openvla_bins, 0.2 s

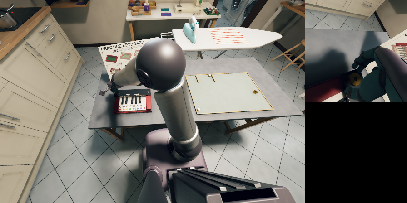R -256 -62 718, 0 51 86, -73 -58 35, 40, tips 15 19 125, 23 75 125, 6 74 125, -10 41 66, -21 39 60. Base. Head -4 60. Camera 667, 0 -50 -87

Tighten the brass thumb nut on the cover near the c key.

128 128 128 129 106 92 107 128 128 128 128 128 128 128 129 128 128 128 128 128 128 128 128 128 128 128 128
